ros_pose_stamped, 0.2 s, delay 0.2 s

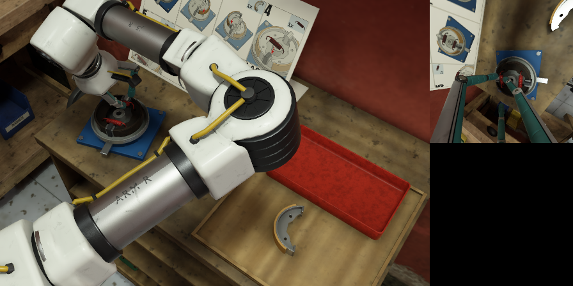R 552 -34 93, 42 6 -91, -85 37 -37, 61, tips 0 -15 199, -2 12 213, -71 41 200. Base. Camera 43 -523 858, 52 28 -81, 47 -88 0
pose: {position: {x: 0.5517, y: -0.0335, z: 0.0928}, orientation: {x: -0.551, y: 0.806, z: -0.096, w: 0.193}}
gripper: {position: 0.0606}
thumb: {thumb_x: 0.0000, thumb_y: -0.0155, thumb_z: 0.1990}
index: {index_x: -0.0021, index_y: 0.0120, index_z: 0.2131}
middle: {middle_x: -0.0714, middle_y: 0.0414, middle_z: 0.2000}
base: {forward: 0.0000, left: 0.0000, turn_left: 0.000}

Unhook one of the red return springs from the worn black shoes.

pose: {position: {x: 0.5515, y: -0.0338, z: 0.0929}, orientation: {x: -0.551, y: 0.806, z: -0.096, w: 0.193}}
gripper: {position: 0.0627}
index: {index_x: 0.0136, index_y: 0.0079, index_z: 0.2142}
middle: {middle_x: -0.0714, middle_y: 0.0414, middle_z: 0.2001}
base: {forward: 0.0000, left: 0.0001, turn_left: 0.000}
